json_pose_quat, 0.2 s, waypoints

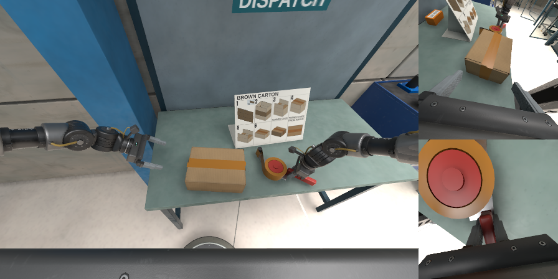R 478 -414 869, 10 15 -98, 85 -53 0, 22. L 481 203 1038, 5 -82 -57, -100 -6 0, 110. Base. Head 0 52. Camera 126 0 1588, 62 0 -78, 0 -100 0
{"right": {"position": [0.478, -0.414, 0.869], "rotation": [0.043, -0.870, -0.484, -0.079], "gripper": 0.022}, "left": {"position": [0.481, 0.203, 1.038], "rotation": [0.317, 0.646, -0.606, 0.338], "gripper": 0.110}, "base": [0.000, 0.000, 0.000], "head": [0.000, 0.899]}

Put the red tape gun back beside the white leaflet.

{"right": {"position": [0.480, -0.414, 0.878], "rotation": [0.044, -0.865, -0.494, -0.078], "gripper": 0.000}}
